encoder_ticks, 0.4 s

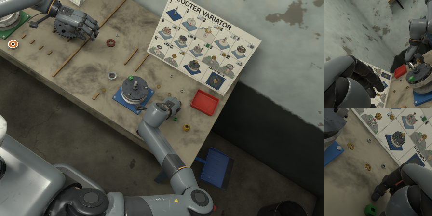R joints 48 65 -79 110 19 -62 78, 589 -230 22, 6 -22 -97, 100 -1 6, 15, tips 16 24 124, 25 68 125, 6 44 73, -13 40 65. L joints 38 69 -33 93 137 -53 -68, 599 190 186, 16 -51 -84, -25 81 -54, 31, tips 17 -23 123, 26 -70 124, 6 -71 125, -15 -71 121. Torso joints 667. Base. Camera 103 -277 1106, 41 7 -91, 52 -84 17
2600,2789,1146,3301,2259,1340,2939,15,16,24,124,25,68,125,6,44,73,-13,40,65,2479,2832,1669,3104,3606,1444,1277,31,17,-23,123,26,-70,124,6,-71,125,-15,-71,121,667,0,0,2048

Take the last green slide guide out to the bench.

2606,2799,1154,3316,2272,1331,2931,15,17,24,124,25,68,125,6,44,74,-13,40,66,2478,2833,1669,3104,3606,1444,1277,31,17,-23,124,26,-70,124,6,-70,125,-15,-71,121,667,0,0,2048
